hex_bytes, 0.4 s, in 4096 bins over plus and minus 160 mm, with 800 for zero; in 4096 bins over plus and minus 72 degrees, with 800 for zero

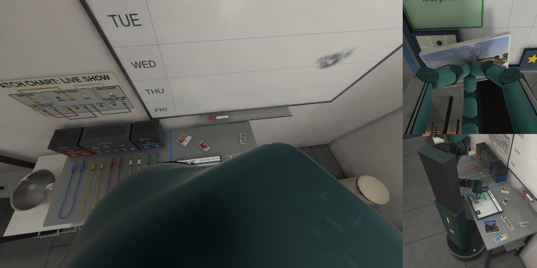R -39 785 67, 0 99 -16, 90 -7 -42, 4, tips 0 -9 151, 8 5 151, -12 7 153. Base. Head -39 63. Camera 1686, 0 89 46, 100 0 0

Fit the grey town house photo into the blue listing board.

8FA9668D17E0814922BF77F37F58008058158138008007F3800800800800800
